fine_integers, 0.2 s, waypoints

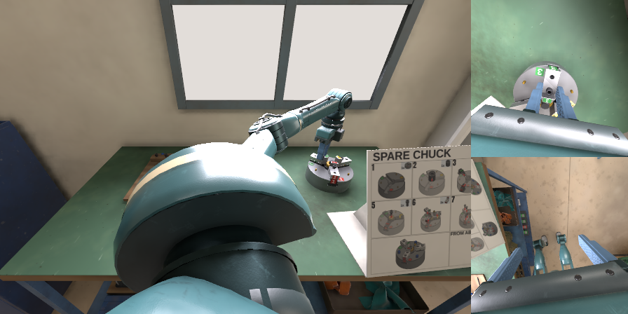R 475 -74 332, 0 0 -100, 0 -100 0, 110. L 477 618 98, 1 0 -100, 82 58 1, 26. Base. Head 80 34. Camera 45 87 488, 15 82 -56, 98 -18 0
47472,-7371,33250,-31408,4,-8,11000,47676,61840,9754,14381,27844,122,2613,0,0,0,13905,5897

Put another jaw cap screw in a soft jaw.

47478,-7369,33249,-31408,5,-9,11000,47674,61839,10154,14384,27831,151,2613,7,-4,1,13893,5895
